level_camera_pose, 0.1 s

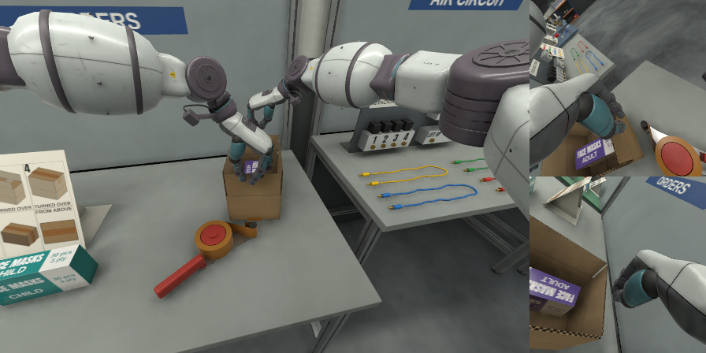R -24 342 742, -13 97 21, -96 -17 22, 0, tips 21 55 152, 30 66 154, 6 61 153. L -39 340 436, -11 99 0, -99 -11 1, 6, tips 22 -40 153, 30 -65 155, 6 -67 155. Base. Head 0 38. Camera 564, 0 62 79, 100 0 0
R494585436487597521404483522000t500500500i500500500m500500500 L490585359489599500401489501006t500500500i500500500m500500500 B500500500 E500500

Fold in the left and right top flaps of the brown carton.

R494589435487597521404483522000t504521491i499486494m501496498 L490589359489599500401489501000t500495500m500502500 E501500
